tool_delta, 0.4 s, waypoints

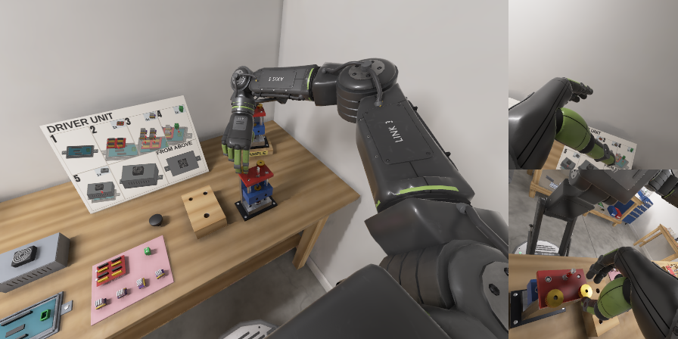R -28 391 407, -3 99 -12, -15 -12 -98, 30, tips 15 25 124, 23 69 126, 6 69 125, -10 40 65, -22 40 58. L -349 -25 155, 25 41 88, 83 37 -41, 96, tips 15 12 123, 21 -106 124, 4 -106 125, -13 -107 122, -28 -104 102. Base. Head -29 45. Camera 583, 0 71 70, 100 0 0

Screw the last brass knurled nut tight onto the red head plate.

R499500501500514392501t500500500i500500500m500500500r500500501l500500501 L499500500 B500500500
